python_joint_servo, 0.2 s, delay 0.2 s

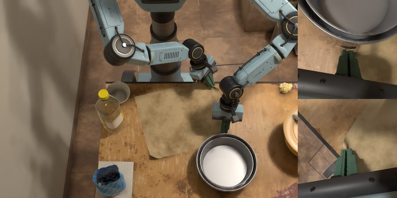R joints 71 -13 -118 91 -138 54 -111, 273 206 29, 24 40 -88, 84 -54 -2, 2. L joints 68 50 -102 101 43 -51 67, 488 249 32, 44 -5 -90, -7 -100 2, 2. Torso joints 387. Camera 1078 71 1468, -45 -8 -89, -4 100 -7
right.servo_j([1.239, -0.230, -2.057, 1.597, -2.411, 0.947, -1.929])
right.gripper.move(0.002)
left.servo_j([1.180, 0.872, -1.772, 1.761, 0.751, -0.896, 1.169])
left.gripper.move(0.002)
torso.move(0.387)

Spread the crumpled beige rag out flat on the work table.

right.servo_j([1.221, -0.106, -1.900, 1.711, -2.361, 1.071, -1.565])
right.gripper.move(0.000)
left.servo_j([1.174, 0.852, -1.635, 1.819, 0.863, -1.066, 1.566])
left.gripper.move(0.005)
